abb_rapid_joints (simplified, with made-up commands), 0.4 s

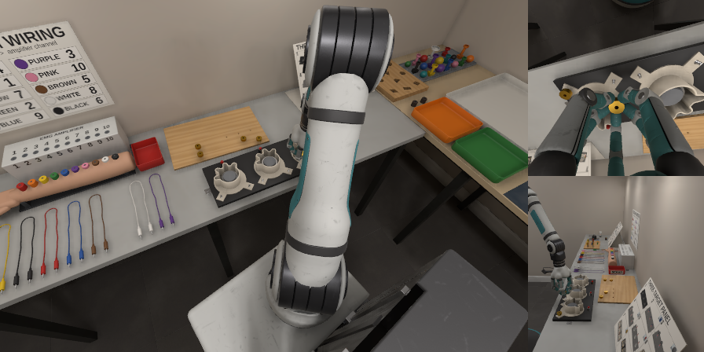R joints 45 28 114 6 31 -60, 429 -355 93, 12 -6 -99, 98 18 11, 19, tips 0 -16 146, 17 -6 146, 10 15 147, -11 15 146, -16 -5 146. Torso joints 679. Base. Head -37 54. Camera -1 141 816, 47 -36 -80, -60 -80 0
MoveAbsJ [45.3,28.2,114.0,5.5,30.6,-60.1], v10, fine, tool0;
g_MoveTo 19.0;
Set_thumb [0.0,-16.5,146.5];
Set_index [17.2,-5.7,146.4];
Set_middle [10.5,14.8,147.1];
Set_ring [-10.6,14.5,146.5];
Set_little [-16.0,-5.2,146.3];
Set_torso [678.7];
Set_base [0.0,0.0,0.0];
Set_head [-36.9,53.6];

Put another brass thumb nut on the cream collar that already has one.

MoveAbsJ [46.1,30.2,115.4,5.7,27.0,-60.7], v80, fine, tool0;
g_MoveTo 3.6;
Set_thumb [0.0,-8.4,142.4];
Set_index [8.3,-1.7,141.4];
Set_middle [2.5,4.6,141.0];
Set_ring [-2.5,6.4,140.4];
Set_little [-5.8,-3.3,141.1];
Set_head [-36.7,53.5];
